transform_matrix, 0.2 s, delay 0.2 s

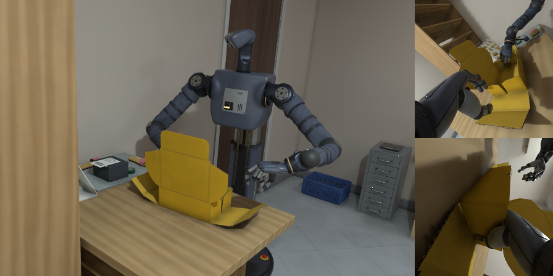R 561 -66 32, 74 -2 -68, 4 100 1, 0, tips 13 41 124, 23 53 125, 7 52 124, -10 43 56, -22 42 51. L 534 286 151, 18 -41 -89, -32 83 -45, 37, tips 15 -21 124, 24 -72 125, 6 -73 126, -10 -40 66, -21 -40 59. Base. Camera 1723 668 661, -86 -43 -27, -46 88 7
right matrix: -0.676 0.035 0.736 0.561 0.032 0.999 -0.019 -0.066 -0.736 0.010 -0.677 0.032; gripper: 0.000; thumb: 0.013 0.041 0.124; index: 0.023 0.053 0.125; middle: 0.007 0.052 0.124; ring: -0.010 0.043 0.056; little: -0.022 0.042 0.051
left matrix: -0.929 -0.321 0.182 0.534 -0.369 0.834 -0.410 0.286 -0.020 -0.448 -0.894 0.151; gripper: 0.037; thumb: 0.015 -0.021 0.124; index: 0.024 -0.072 0.125; middle: 0.006 -0.073 0.126; ring: -0.010 -0.040 0.066; little: -0.021 -0.040 0.059
base: 0.000 0.000 0.000

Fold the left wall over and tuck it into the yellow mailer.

right matrix: -0.675 0.035 0.737 0.561 0.025 0.999 -0.025 -0.069 -0.738 0.001 -0.675 0.018; thumb: 0.020 0.077 0.105; index: 0.020 0.037 0.118; middle: 0.005 0.035 0.115; ring: -0.011 0.043 0.056; little: -0.021 0.041 0.051
left matrix: -0.864 -0.424 0.271 0.545 -0.503 0.733 -0.458 0.355 -0.004 -0.532 -0.847 0.101; gripper: 0.036; index: 0.025 -0.072 0.125; middle: 0.007 -0.073 0.125; little: -0.021 -0.039 0.060
